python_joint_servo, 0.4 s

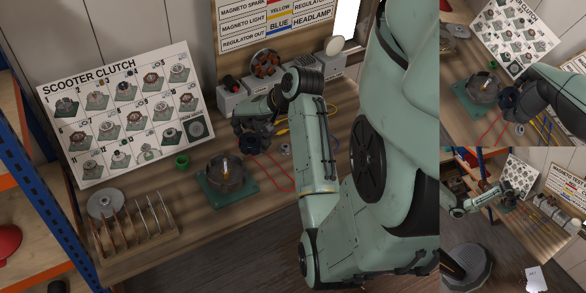R joints 38 12 105 24 -88 -39, 550 -243 127, 0 -1 -100, 99 11 0, 35, tips 19 20 148, 20 93 150, 8 54 76, -14 52 68. Torso joints 755. Camera 29 248 856, 56 -41 -72, -64 -76 -6
arm.servo_j([0.663, 0.208, 1.826, 0.423, -1.538, -0.679])
arm.gripper.move(0.035)
arm.move_thumb(0.019, 0.020, 0.148)
arm.move_index(0.020, 0.093, 0.150)
arm.move_middle(0.008, 0.054, 0.076)
arm.move_ring(-0.014, 0.052, 0.068)
torso.move(0.755)

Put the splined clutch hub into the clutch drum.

arm.servo_j([0.536, 0.189, 1.874, 0.441, -1.570, -0.667])
arm.gripper.move(0.020)
arm.move_thumb(0.022, 0.047, 0.142)
arm.move_index(0.024, 0.064, 0.144)
